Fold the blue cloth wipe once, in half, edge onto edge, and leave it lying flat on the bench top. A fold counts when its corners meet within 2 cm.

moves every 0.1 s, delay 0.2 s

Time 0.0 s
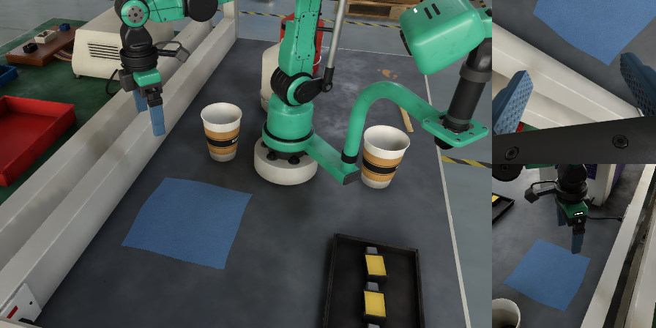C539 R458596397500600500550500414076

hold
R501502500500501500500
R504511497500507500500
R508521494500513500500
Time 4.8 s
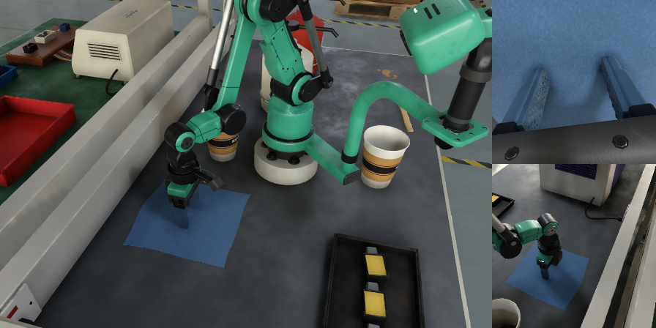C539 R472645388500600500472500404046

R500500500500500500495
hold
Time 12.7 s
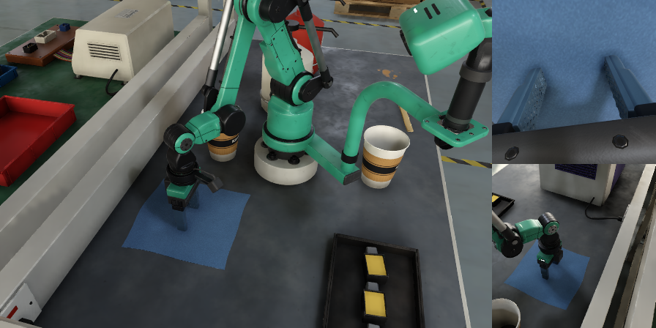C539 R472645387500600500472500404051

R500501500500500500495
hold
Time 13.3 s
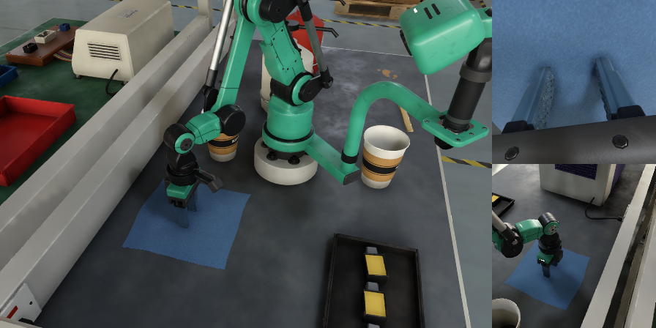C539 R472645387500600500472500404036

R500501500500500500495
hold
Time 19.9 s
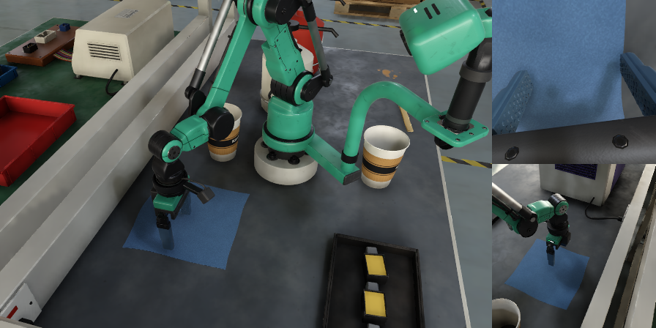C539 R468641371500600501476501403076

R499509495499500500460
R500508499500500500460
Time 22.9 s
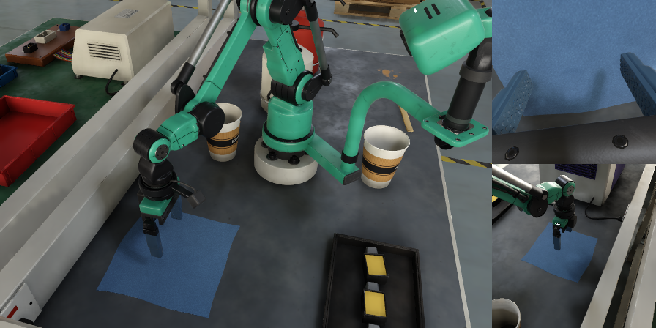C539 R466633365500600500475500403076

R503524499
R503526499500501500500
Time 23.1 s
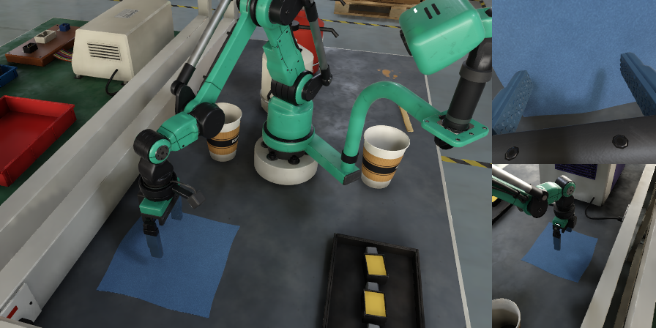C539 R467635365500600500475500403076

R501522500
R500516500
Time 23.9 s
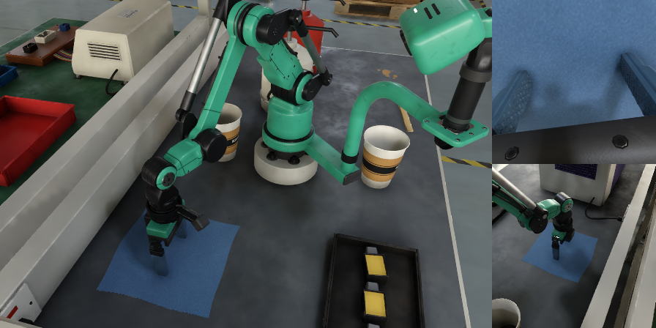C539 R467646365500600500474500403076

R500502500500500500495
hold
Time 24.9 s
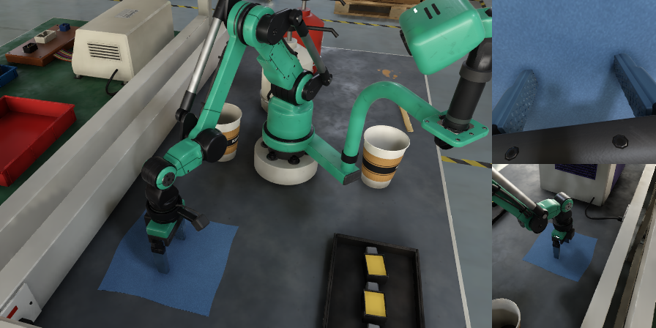C539 R467645365500600500474500403061

hold
R500502500500500500495
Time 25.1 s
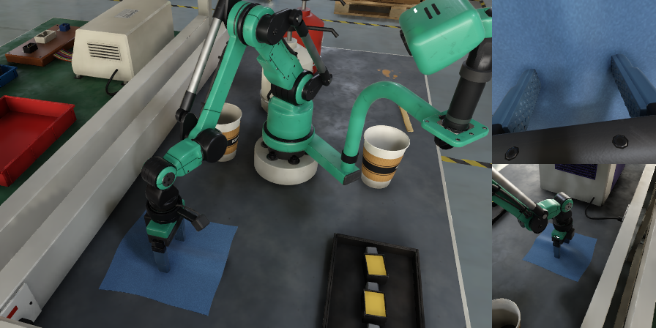C539 R467646365500600500474500403057

hold
R500502500500500500495
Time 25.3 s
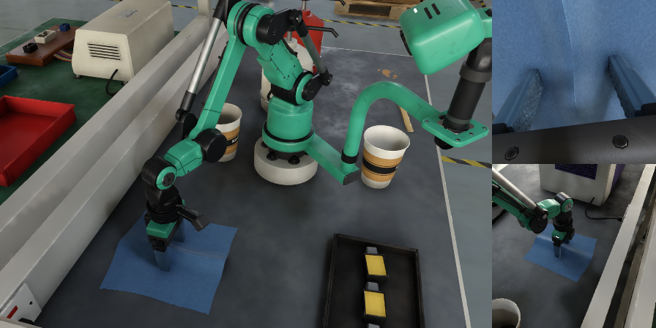C539 R467646365500600500474500403052

hold
R500502500500500500495
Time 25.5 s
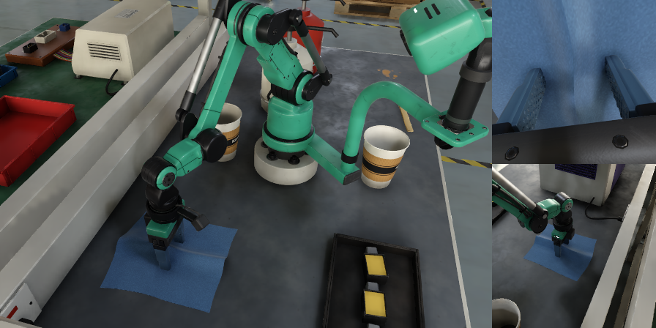C539 R467645365500600500474500403047

hold
R500502500500500500495
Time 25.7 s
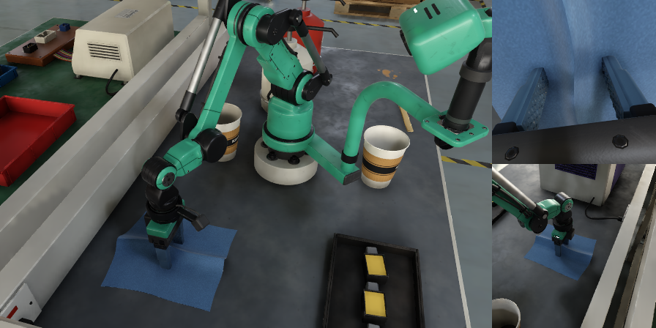C539 R467645365500600500474500403042

hold
R500502500500500500495
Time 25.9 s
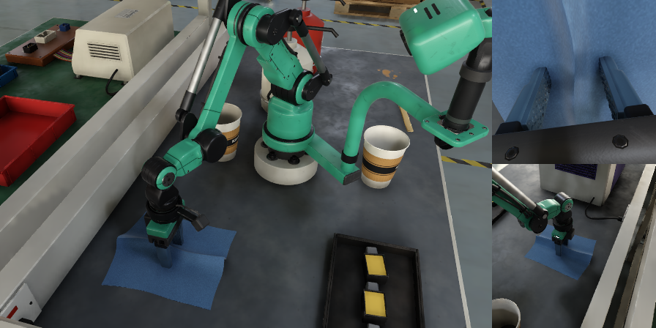C539 R467646365500600500474500403037

hold
R500502500500500500495
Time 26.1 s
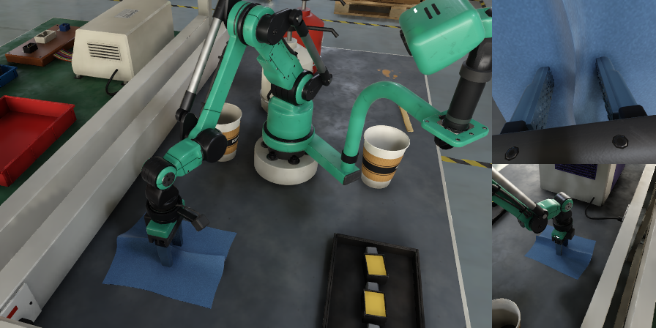C539 R467645365500600500474500403032

hold
R500502500500500500495
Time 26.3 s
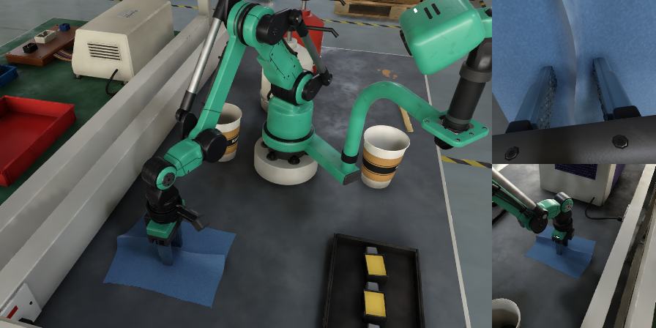C539 R467645365500600500474500403027

hold
R500502500500500500495
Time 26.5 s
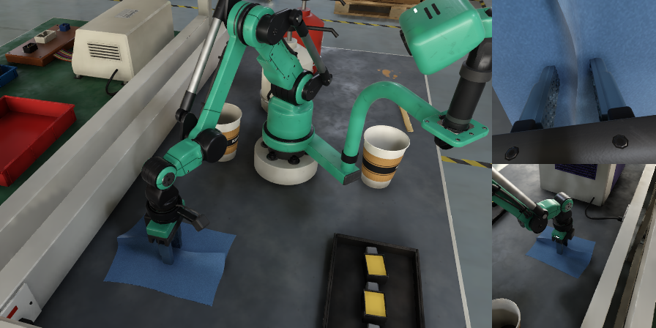C539 R467645365500600500474500403022

hold
R500502500500500500495
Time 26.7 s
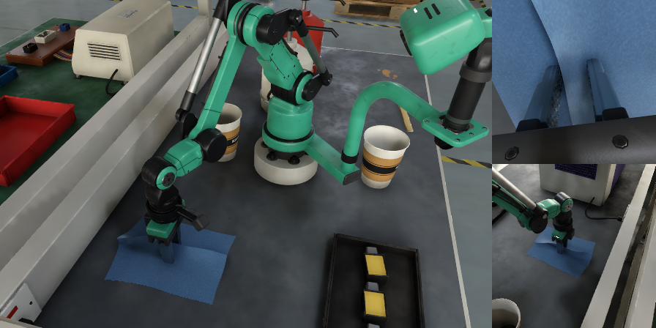C539 R467646365500600500474500403017

hold
R500502500500500500497
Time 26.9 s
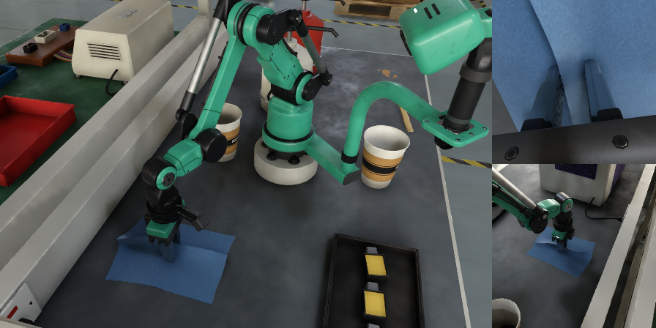C539 R467646365500600500474500403013

hold
R500502500500500500497
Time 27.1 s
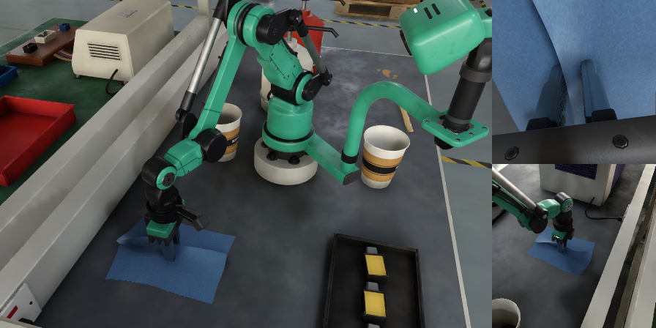C539 R467646365500600500474500403009

hold
R500502500500500500497
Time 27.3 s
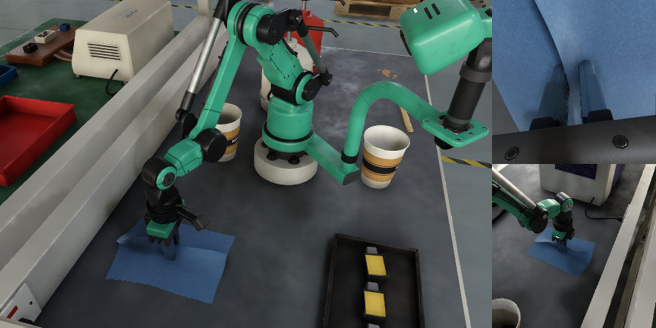C539 R467646365500600500474500403003

hold
hold
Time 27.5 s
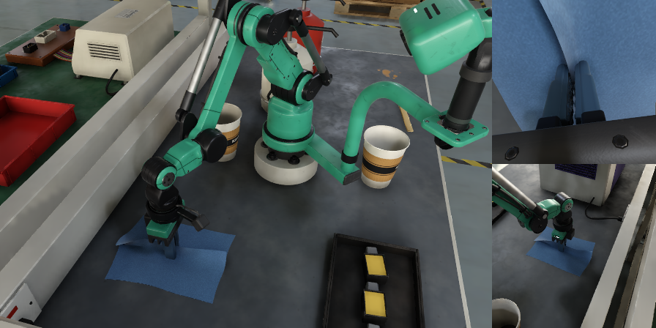C539 R467646365500600500474500403002

R500501500
R500497500
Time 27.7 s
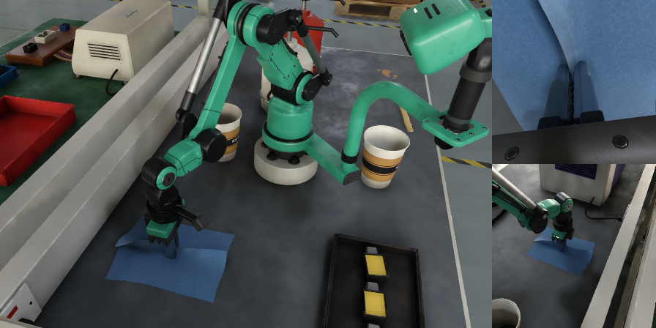C539 R467646365500600500474500403002

R500492497500500500505
R502489487
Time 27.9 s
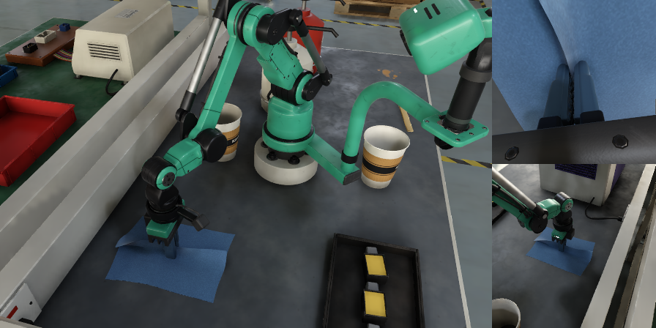C539 R467645365500600500474500403002

R503491476
R504493470
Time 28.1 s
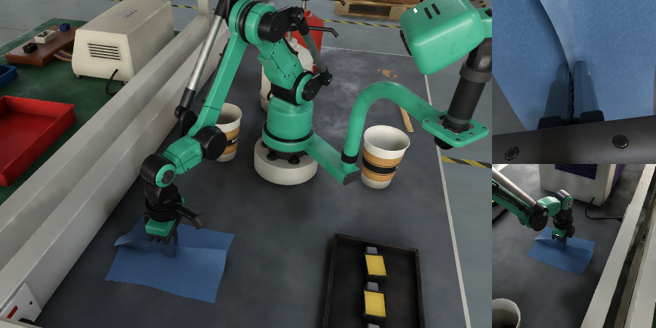C539 R468642361500600500474500403002

R504495470
R502497482
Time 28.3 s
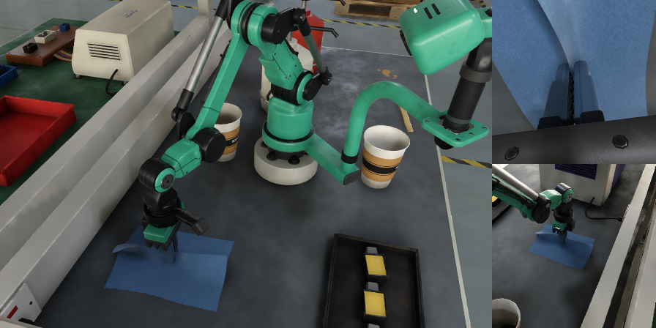C539 R468641356500600501474501403002

R501499494
R500500499
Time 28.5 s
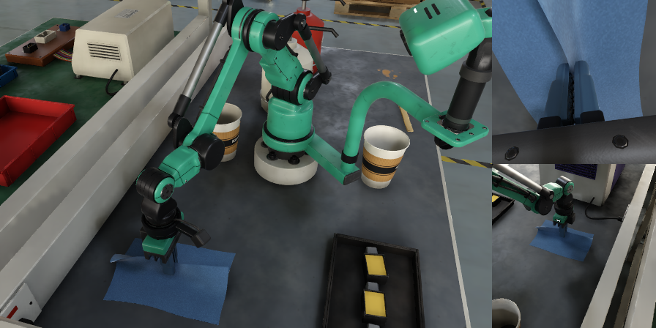C539 R469641352500600501474500403002

hold
hold
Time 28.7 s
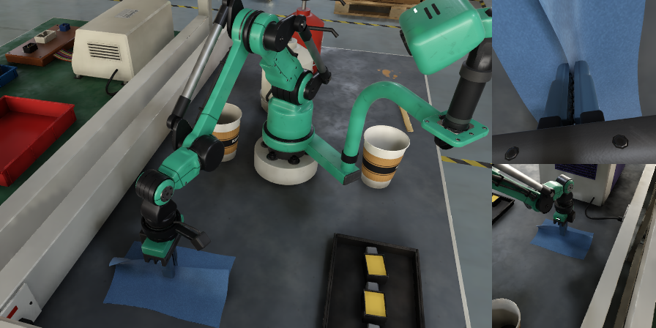C539 R469641352500600500474500403002

R500489499
R500472498
R501466503
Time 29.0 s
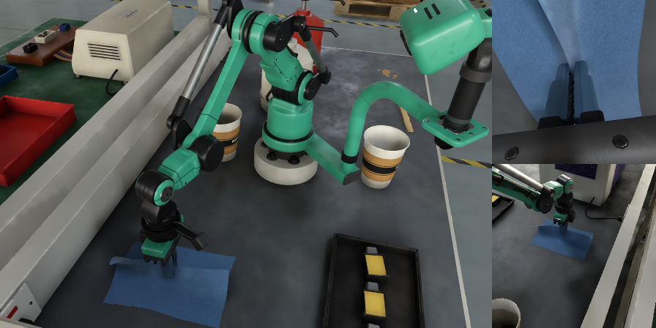C539 R469640351500600500474500403002

R503472513
R505485526
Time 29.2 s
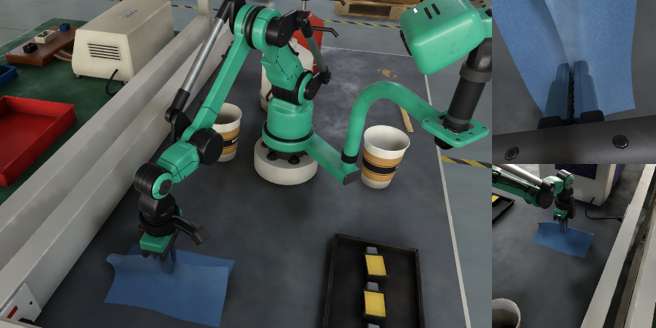C539 R469633351500600500474500403002

R506498537
R507508544
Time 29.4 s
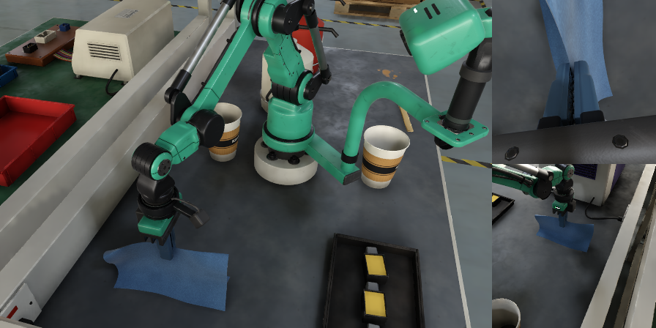C539 R470628355500600500474500403002

R508513547
R508516545499500500500
